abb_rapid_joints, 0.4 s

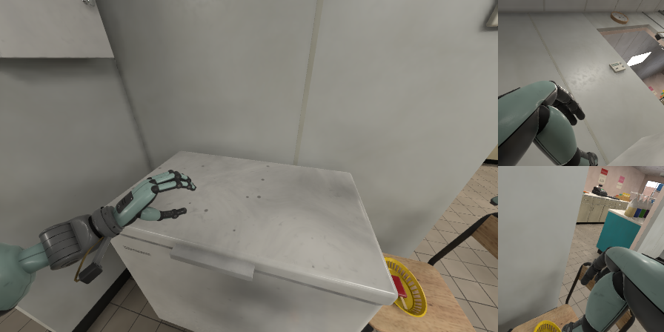R joints 121 76 -104 120 -122 85 -81, 538 -408 1066, 34 12 -93, 62 -77 12, 42, tips 15 7 124, 15 86 125, 6 43 74, -10 40 66. L joints 128 116 -143 140 31 11 36, 410 259 1007, 69 -55 -47, -38 27 -88, 51, tips 15 -14 124, 21 -80 125, 4 -80 125, -12 -81 122. Torso joints 329. Camera 134 24 1297, 83 23 -52, 26 -97 0
T_ROB_R: MoveAbsJ [121.0,76.1,-103.8,120.1,-121.7,85.0,-80.8], vmax, fine, tool0;
T_ROB_R: g_MoveTo 42.2;
T_ROB_R: Set_thumb [15.3,7.3,124.4];
T_ROB_R: Set_index [15.2,85.6,125.2];
T_ROB_R: Set_middle [6.2,43.4,74.3];
T_ROB_R: Set_ring [-10.1,40.2,66.1];
T_ROB_L: MoveAbsJ [127.6,116.4,-142.8,140.5,30.8,10.5,36.5], vmax, fine, tool0;
T_ROB_L: g_MoveTo 51.5;
T_ROB_L: Set_thumb [15.1,-13.7,124.0];
T_ROB_L: Set_index [21.0,-80.4,125.4];
T_ROB_L: Set_middle [4.1,-80.1,125.3];
T_ROB_L: Set_ring [-12.4,-81.2,121.6];
Set_torso [329.3];

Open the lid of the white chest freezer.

T_ROB_R: MoveAbsJ [116.2,78.1,-107.0,120.6,-128.7,82.1,-72.9], vmax, fine, tool0;
T_ROB_R: Set_thumb [15.3,8.0,124.3];
T_ROB_R: Set_index [15.3,85.0,125.1];
T_ROB_R: Set_middle [6.0,43.4,74.8];
T_ROB_R: Set_ring [-10.2,40.2,66.2];
T_ROB_L: MoveAbsJ [105.6,105.7,-143.2,134.8,56.6,39.6,1.8], vmax, fine, tool0;
T_ROB_L: Set_thumb [15.3,-13.6,124.0];
T_ROB_L: Set_index [20.9,-80.7,125.1];
T_ROB_L: Set_middle [4.1,-79.9,125.8];
T_ROB_L: Set_ring [-12.5,-81.3,121.6];
Set_torso [327.5];
